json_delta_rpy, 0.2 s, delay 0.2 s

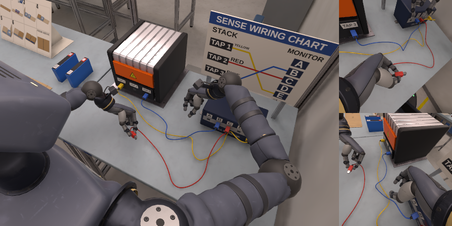R 533 -96 1005, -43 15 -89, 63 75 -17, 13, tips 15 27 124, 15 67 126, 6 43 74, -10 40 66, -21 39 60. L 382 77 937, -51 -58 -63, -86 29 43, 3, tips 15 -33 124, 16 -57 125, 6 -45 63, -10 -43 56, -22 -42 51. Base. Camera 35 -267 1692, 53 27 -80, 46 -89 1

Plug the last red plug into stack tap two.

{"right": {"grip": 0.14}, "left": {"position": {"x": 14.1, "y": 15.4, "z": 0.9}, "rotation": {"roll": -0.7, "pitch": 6.8, "yaw": 14.1}, "grip": 0.00}}
